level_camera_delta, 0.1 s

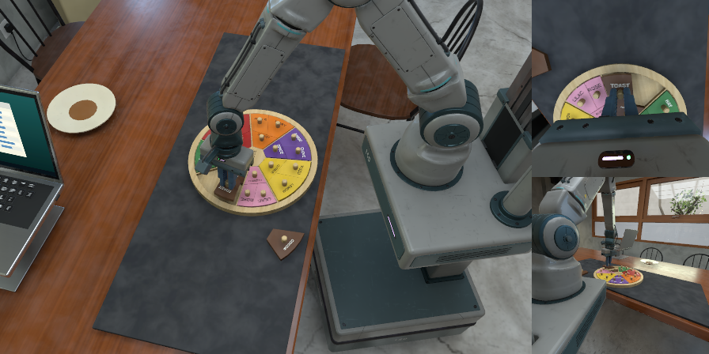R -98 869 585, -5 100 -7, -91 -2 42, 12. Base. Camera 1661, -1 82 57, 100 1 0

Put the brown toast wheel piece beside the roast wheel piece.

R501511501498500503488 B500500500
